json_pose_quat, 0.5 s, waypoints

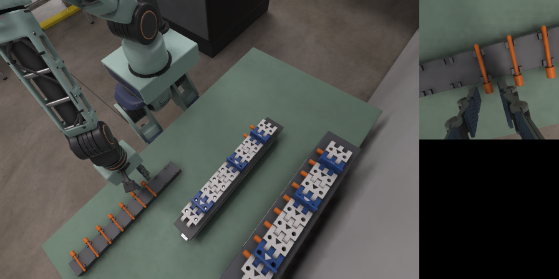R 253 -297 44, 0 0 -100, 1 -100 0, 29. Base. Camera 598 -273 708, -36 30 -88, 74 66 -8
{"arm": {"position": [0.253, -0.297, 0.044], "rotation": [0.000, 1.000, 0.006, -0.002], "gripper": 0.029}, "base": [0.000, 0.000, 0.000]}

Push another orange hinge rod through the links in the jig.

{"arm": {"position": [0.253, -0.297, 0.041], "rotation": [0.001, 1.000, 0.008, 0.000], "gripper": 0.000}, "base": [0.000, -0.001, 0.000]}
